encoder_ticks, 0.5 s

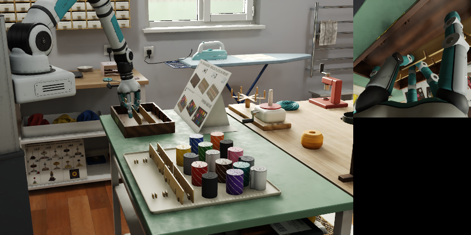R joints -26 48 102 -12 25 54, 565 219 875, 12 -4 -99, 94 -30 13, 0, tips 0 -6 145, 94 -30 144, 5 7 147, -6 8 148, -90 -29 145. Torso joints 780. Base. Camera -382 -1441 1396, 56 78 -28, 81 -59 -1
1757,2590,3210,1916,2334,2659,0,0,-6,145,94,-30,144,5,7,147,-6,8,148,-90,-29,145,780,0,0,2048

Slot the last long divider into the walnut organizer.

1746,2599,3193,1887,2362,2692,20,-2,19,125,94,-30,143,-12,-17,125,10,-11,131,-89,-29,145,780,0,0,2048
